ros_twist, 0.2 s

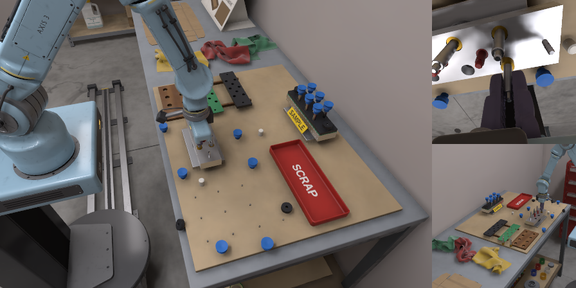R 467 -51 103, 0 0 -100, 0 -100 0, 8. Base. Camera 368 -617 683, 18 66 -73, 96 -27 -2

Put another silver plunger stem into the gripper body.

twist: {linear: {x: 0.001, y: -0.001, z: -0.025}, angular: {x: 0.00, y: 0.00, z: 0.00}}
gripper: {position: 0.000}
cmd_vel: {linear: {x: 0.000, y: 0.000}, angular: {z: 0.00}}
